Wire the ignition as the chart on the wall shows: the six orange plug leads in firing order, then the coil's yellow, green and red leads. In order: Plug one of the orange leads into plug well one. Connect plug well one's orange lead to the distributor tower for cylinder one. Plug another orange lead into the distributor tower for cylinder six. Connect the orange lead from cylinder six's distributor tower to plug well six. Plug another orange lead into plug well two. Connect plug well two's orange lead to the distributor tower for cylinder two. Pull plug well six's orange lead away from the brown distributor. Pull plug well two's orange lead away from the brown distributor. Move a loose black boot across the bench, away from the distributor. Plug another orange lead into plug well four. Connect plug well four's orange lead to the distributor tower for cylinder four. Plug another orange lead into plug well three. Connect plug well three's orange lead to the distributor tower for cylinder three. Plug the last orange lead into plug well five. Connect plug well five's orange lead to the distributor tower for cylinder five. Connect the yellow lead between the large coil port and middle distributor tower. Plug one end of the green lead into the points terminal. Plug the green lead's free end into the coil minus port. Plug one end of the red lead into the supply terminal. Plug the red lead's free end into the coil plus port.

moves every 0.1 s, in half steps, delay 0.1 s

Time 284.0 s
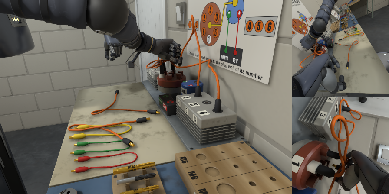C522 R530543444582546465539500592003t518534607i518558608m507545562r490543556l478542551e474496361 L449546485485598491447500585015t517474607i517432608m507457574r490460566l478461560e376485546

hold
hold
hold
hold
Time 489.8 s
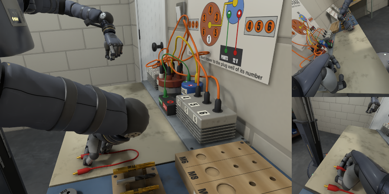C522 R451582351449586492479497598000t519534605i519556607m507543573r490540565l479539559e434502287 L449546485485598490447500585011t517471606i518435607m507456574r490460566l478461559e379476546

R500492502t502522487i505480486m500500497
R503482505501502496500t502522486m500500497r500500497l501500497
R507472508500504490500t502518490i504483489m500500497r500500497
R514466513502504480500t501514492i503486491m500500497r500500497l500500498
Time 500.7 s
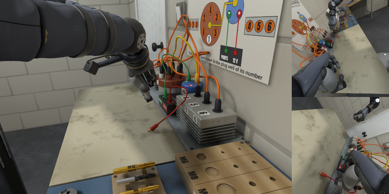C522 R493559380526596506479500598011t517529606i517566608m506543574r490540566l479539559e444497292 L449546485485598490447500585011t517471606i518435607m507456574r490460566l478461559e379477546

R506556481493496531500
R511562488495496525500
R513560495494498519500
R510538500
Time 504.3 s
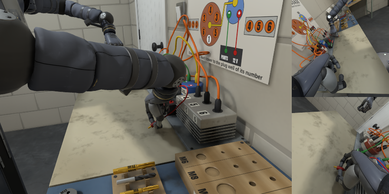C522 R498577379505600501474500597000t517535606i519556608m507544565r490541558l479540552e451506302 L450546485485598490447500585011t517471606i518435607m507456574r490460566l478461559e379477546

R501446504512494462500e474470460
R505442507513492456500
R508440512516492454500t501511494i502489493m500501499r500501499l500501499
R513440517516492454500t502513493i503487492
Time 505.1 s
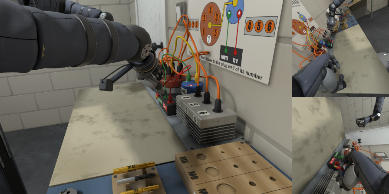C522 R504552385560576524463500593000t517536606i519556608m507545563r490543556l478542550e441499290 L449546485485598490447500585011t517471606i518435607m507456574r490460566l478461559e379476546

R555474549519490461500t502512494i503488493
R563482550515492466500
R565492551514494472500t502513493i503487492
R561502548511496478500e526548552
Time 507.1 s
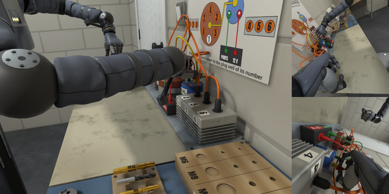C522 R535548409582538542454499589000t517535606i523555608m507545562r489543555l478542550e451519313 L449546485485598490447500585011t517471606i518435607m507456574r490460566l478461559e379477546

R503502503508500500500
R505504503518500502500
R507508506522500505500
R507508504520500504500
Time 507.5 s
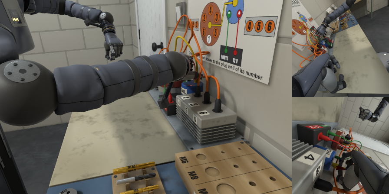C522 R536548410582535546455489588000t516535606i523555608m507545562r489543555l478542550e448525316 L449546485485598490447500585011t517471606i518435607m507456574r490460566l478461559e379477546

R504506501512500501500t503514492i499487492m500500501r500500501
R502504500
Rt503512494i500489494
R500500500
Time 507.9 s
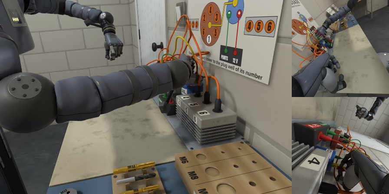C522 R536549410582532548455485588000t517535606i519555608m507545563r490543556l478542550e447529319 L449546485485598490447500585011t517471606i518435607m507456574r490460566l478461559e379477546

hold
hold
R499502494497500497500
R496504489491500496500
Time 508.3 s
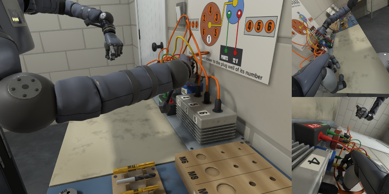C522 R536549410582532547455486588000t517536606i519555608m507545563r490543556l478542550e447528318 L449546485485598490447500585011t517471606i518435607m507456574r490460566l478461559e379477546

hold
R499500496t502513493i503487492
hold
hold
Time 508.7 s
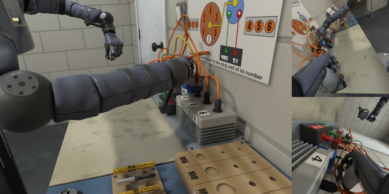C522 R536549409582533546455489588000t517536606i519555608m507545563r490543556l478542550e447527317 L449546485485598490447500585011t517471606i518435607m507456574r490460566l478461559e379477546

hold
R498502498
R499506496
R501508496t502514492i503486491
R500510498t502516491i503484490
R498508500t503518489i504482488
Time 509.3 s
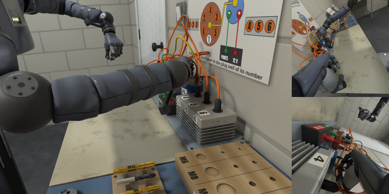C522 R536550408582533546454489588000t517536606i519556609m507545563r490543556l478542550e447528317 L449546485485598490447500585011t517471606i518435607m507456574r490460566l478461559e379477546

R498508500t503520487i504480486
Rt504522485i505478483
R498506500t504523484i505477482
R498508500
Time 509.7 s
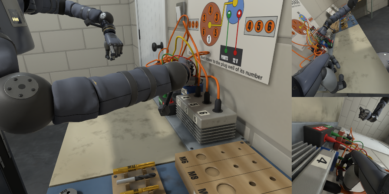C522 R536551408582533546455489589000t516536606i519556609m507545563r490543556l478542550e446528317 L449546485485598490447500585011t517471606i518435607m507456574r490460566l478461559e379477546

R498508500500500500500
R500506500491498504500
R500504500483498511500e530454482
R500502500479498512500
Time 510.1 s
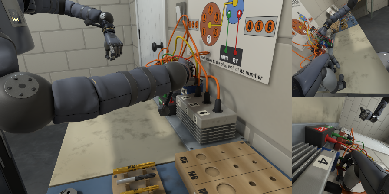C522 R536552409581537545454493589000t516536606i519556609m507545563r490543556l478542550e449524316 L449546485485598490447500585011t517471606i518435607m507456574r490460566l478461559e379477546

R498502498479498512500
R498502498486500509500
hold
hold
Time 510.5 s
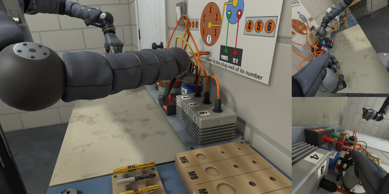C522 R536552409579547540454500589000t516536606i519556609m507545563r490543556l478542550e454517315 L449546485485598490447500585011t517471606i518435607m507456574r490460566l478461559e379477546

hold
R495506495
R493508494
R493510492
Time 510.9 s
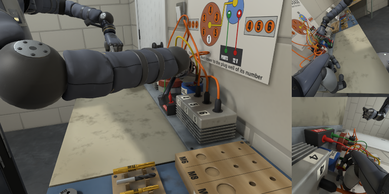C522 R536553409579547540455500589000t516536606i518556609m507545563r490543556l478542550e454517314 L449546485485598490447500585011t517471606i518435607m507456574r490460566l478461559e379477546

R494510491
R496512491
R500512492t505524484i506476481
R501514494
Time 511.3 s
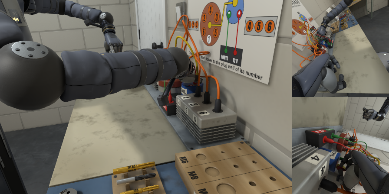C522 R535553408579547540454500589000t516537606i518556609m507545563r490543556l478542550e454517314 L449546485485598490447500585011t517471606i518435607m507456574r490460566l478461559e379477546

R503514495
R501514496
R499512496
hold
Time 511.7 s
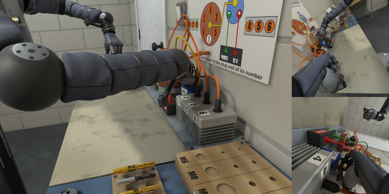C522 R535554408578547540455500589000t516537607i518556609m507545563r490543556l478542550e453518315 L449546485485598490447500585011t517471606i518435607m507456574r490460566l478461559e379477546

R497512493
R499512494
R501510494
hold
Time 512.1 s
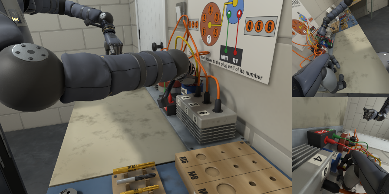C522 R535554408579547540455500589000t516537607i518556610m507545563r490543556l478542550e453518315 L449546485485598490447500585011t517471606i518435607m507456574r490460566l478461559e379477546

hold
R499504496t505521486i506478483m500499501l500499501
R499498496t503510495i502489491m500499505r500500503
R499496496t502498500i500503497m500499506r501496506l501497505
R497496495t501492500i499509498m500499507r500497508l501498508
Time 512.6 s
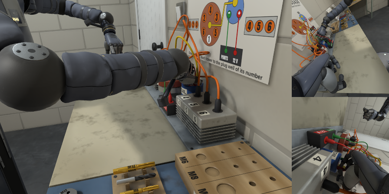C522 R535554408578548540455500589000t517537607i518558609m507544567r490542559l478540552e453517314 L450546485485598490447500585011t517471606i518435607m507456574r490460566l478461559e379477546

R486490491t501491501i499509499
R473484484t500491500r500501503
R465482474t500494500i500501500m499500504r500500502
R460484469t500498499
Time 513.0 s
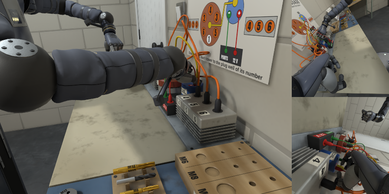C522 R530551405578548540455500589013t518527607i517566608m506543572r490540565l478539559e451515308 L450546485485598490447500585011t517471606i518435607m507456574r490460566l478461559e379477546

R455484460e470476449
R451486451t500501500e461474443
R445488443t500502500e453474441
R441486440e447472440
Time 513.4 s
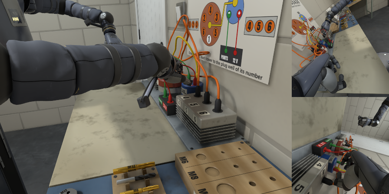C522 R520548394578548540455500589012t518528606i518565608m506543574r490540566l478539559e442510296 L450546485485598490447500585011t517471606i518435607m507456574r490460566l478461559e379476546

R437486440e441468440
R441486442e442466447
R462492465e464478468
R488498489e488494489
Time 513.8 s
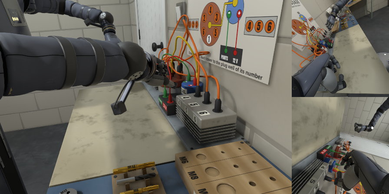C522 R509546383578548540455500589011t518528606i518565608m506543574r490540566l478539559e433504287 L449546485485598490447500585011t517471606i518435607m507456574r490460566l478461559e379476546

hold
hold
hold
hold
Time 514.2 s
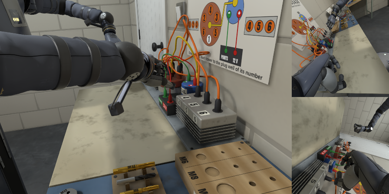C522 R508546383578548540454500589011t518528606i518565608m506543574r490540566l478539559e431503286 L450546485485598490447500585011t517471606i518435607m507456574r490460566l478461559e379477546

R498500500
R498500500
hold
hold
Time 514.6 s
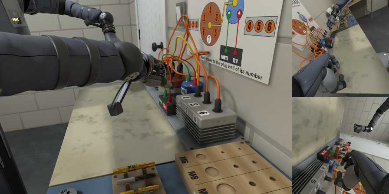C522 R508546383578548540454500589011t518528606i518565608m506543574r490540566l478539559e431503285 L450546485485598490447500585011t517471606i518435607m507456574r490460566l478461559e379477546

hold
R496500509500504502500
R492500521499508504500
R493500525497510503500
R491500525497510503500
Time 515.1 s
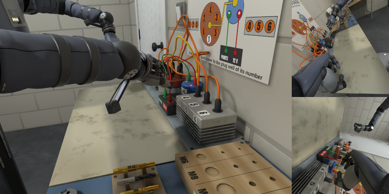C522 R507546385579549538457500590011t518528606i518565608m506543574r490540566l478539559e433502286 L449546485485598490447500585011t517471606i518435607m507456574r490460566l478461559e379477546

R488498526499510504500
R488498528499510504500e514504511
R490498527499510504500
R486500536499514506500
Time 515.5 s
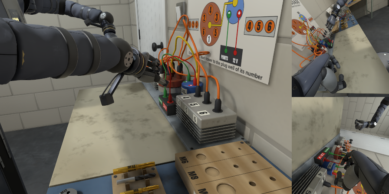C522 R505546391580552530465500594011t518528606i518565608m506543574r490540566l478539559e437502288 L449546485485598490447500585011t517471606i518435607m507456574r490460566l478461559e379476546

R479502553496522509500
R476498566496528511500
R478498575497532512500
R479504577499534512500
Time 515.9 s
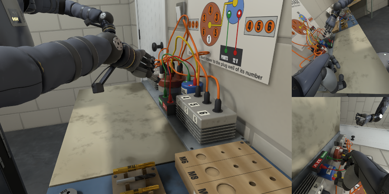C522 R501546403580558516481500598011t518528606i518565608m506543574r490540566l478539559e437522302 L449546485485598491447500585011t517471606i518435607m507456574r490460566l478461559e379476546

R488514565500530510500
R502526547498522508500
R516540530499512506500
R527550516500506502500
